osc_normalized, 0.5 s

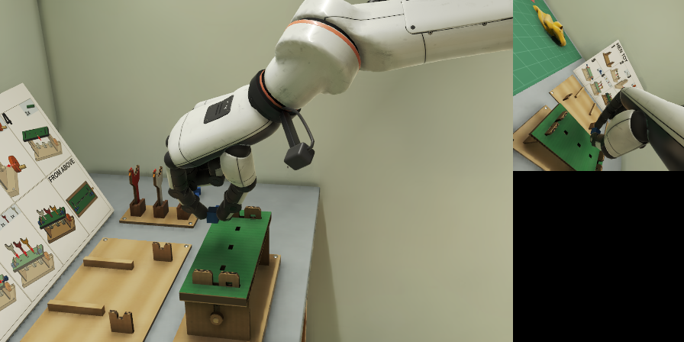R 557 2 173, 9 -36 -93, 99 16 3, 0, tips 21 56 175, 22 88 177, 9 64 89, -15 61 79, -31 59 72. Base. Camera 301 630 534, 27 -87 -41, -96 -29 -1

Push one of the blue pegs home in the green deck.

[-0.207, 0.495, 0.007, 0.000, 0.000, 0.000, 1.00, 0.001, 0.008, 0.000, -0.001, -0.008, 0.000, 0.000, 0.000, 0.000, 0.000, 0.000, 0.000, 0.000, 0.000, 0.000, 0.000, 0.000, 0.000]
